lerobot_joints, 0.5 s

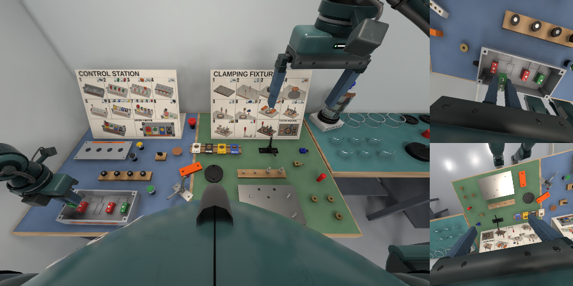R joints 96 44 -64 113 -73 115 -106, 377 -176 1241, 0 0 -100, 0 100 0, 110. L joints 62 98 -89 124 -103 66 29, 278 426 959, 0 1 -100, 1 -100 -1, 15. Torso joints 506. Base. Head 0 50. Camera 106 0 1429, 64 0 -77, 0 -100 0
{"right_j1.pos": 96.1, "right_j2.pos": 43.5, "right_j3.pos": -64.4, "right_j4.pos": 112.7, "right_j5.pos": -73.1, "right_j6.pos": 115.4, "right_j7.pos": -106.0, "right_grip.pos": 100, "left_j1.pos": 62.1, "left_j2.pos": 97.9, "left_j3.pos": -88.8, "left_j4.pos": 124.1, "left_j5.pos": -102.7, "left_j6.pos": 66.3, "left_j7.pos": 29.4, "left_grip.pos": 13, "t1.pos": 506.1, "forward.pos": 0.0, "left.pos": 0.0, "turn_left.pos": 0.0, "pan.pos": 0.0, "tilt.pos": 50.1}

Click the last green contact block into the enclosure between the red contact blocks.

{"right_j1.pos": 96.1, "right_j2.pos": 43.6, "right_j3.pos": -64.4, "right_j4.pos": 112.7, "right_j5.pos": -73.1, "right_j6.pos": 115.4, "right_j7.pos": -106.0, "right_grip.pos": 100, "left_j1.pos": 59.7, "left_j2.pos": 93.3, "left_j3.pos": -90.3, "left_j4.pos": 124.6, "left_j5.pos": -106.9, "left_j6.pos": 64.1, "left_j7.pos": 33.5, "left_grip.pos": 0, "t1.pos": 506.1, "forward.pos": 0.0, "left.pos": 0.0, "turn_left.pos": 0.0, "pan.pos": -0.1, "tilt.pos": 50.0}
